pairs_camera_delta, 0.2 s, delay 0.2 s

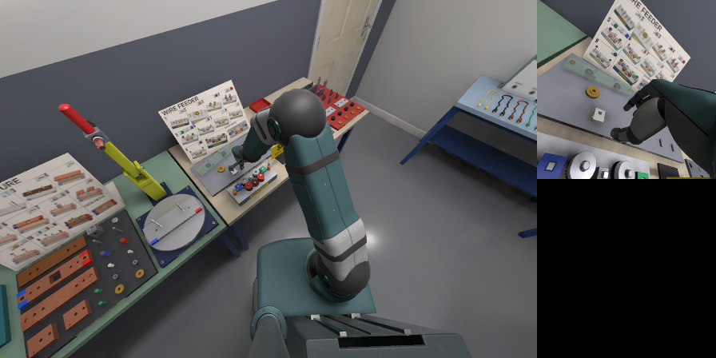R -143 -77 871, -8 50 86, -46 -79 41, 26, tips 15 19 124, 15 75 125, 6 44 74. Base. Head -2 57. Camera 804, 0 -54 -84

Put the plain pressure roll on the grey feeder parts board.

position x=+28 y=+5 z=-4 rotation rx=-2.9 ry=-0.8 rz=+16.3 grip=-1 thumb thumb_x=+0 thumb_y=+0 thumb_z=+0 index index_x=+0 index_y=+0 index_z=+0 middle middle_x=+0 middle_y=+0 middle_z=-1 | base forward=+0 left=+0 turn_left=+0.0
